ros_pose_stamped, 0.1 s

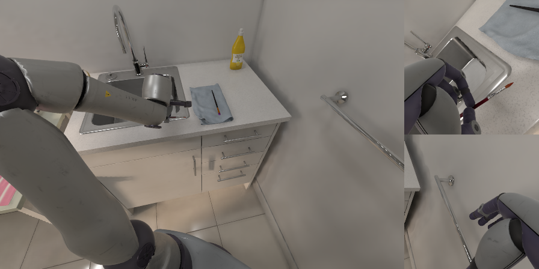R 395 -243 1225, 0 0 -100, 98 -20 0, 106, tips 16 -12 136, 28 115 137, 5 116 138, -18 116 134. L 429 393 964, -5 11 -99, -84 -54 -2, 0, tips 17 -42 113, 24 -56 114, 6 -32 82, -11 -28 72. Head 27 49. Camera 40 35 1442, 59 30 -75, 45 -89 0
right_pose: {position: {x: 0.3953, y: -0.2425, z: 1.2251}, orientation: {x: 0.775, y: 0.632, z: 0.000, w: 0.000}}
right_gripper: {position: 0.1056}
right_thumb: {thumb_x: 0.0164, thumb_y: -0.0121, thumb_z: 0.1357}
right_index: {index_x: 0.0284, index_y: 0.1147, index_z: 0.1373}
right_middle: {middle_x: 0.0055, middle_y: 0.1156, middle_z: 0.1378}
right_ring: {ring_x: -0.0176, ring_y: 0.1158, ring_z: 0.1339}
left_pose: {position: {x: 0.4295, y: 0.3928, z: 0.9636}, orientation: {x: -0.875, y: 0.480, z: 0.048, w: 0.038}}
left_gripper: {position: 0.0000}
left_thumb: {thumb_x: 0.0174, thumb_y: -0.0415, thumb_z: 0.1129}
left_index: {index_x: 0.0235, index_y: -0.0564, index_z: 0.1143}
left_middle: {middle_x: 0.0055, middle_y: -0.0316, middle_z: 0.0824}
left_ring: {ring_x: -0.0110, ring_y: -0.0283, ring_z: 0.0724}
head: {pan: 0.469, tilt: 0.848}

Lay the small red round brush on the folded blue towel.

right_pose: {position: {x: 0.3954, y: -0.2424, z: 1.2250}, orientation: {x: 0.775, y: 0.632, z: 0.000, w: 0.000}}
left_pose: {position: {x: 0.4514, y: 0.3767, z: 0.9706}, orientation: {x: -0.833, y: 0.551, z: 0.041, w: 0.040}}
left_thumb: {thumb_x: 0.0179, thumb_y: -0.0433, thumb_z: 0.1110}
left_index: {index_x: 0.0235, index_y: -0.0540, index_z: 0.1119}
left_middle: {middle_x: 0.0055, middle_y: -0.0315, middle_z: 0.0829}
left_ring: {ring_x: -0.0109, ring_y: -0.0280, ring_z: 0.0729}
head: {pan: 0.467, tilt: 0.849}
